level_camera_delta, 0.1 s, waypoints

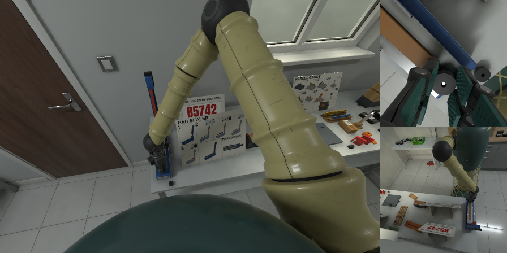R -154 744 356, 0 100 -1, 64 -1 -77, 23. Base. Head -8 49. Camera 849, 0 76 66, 100 0 0

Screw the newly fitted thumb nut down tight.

R499499501500499500515 B500500500 E499499
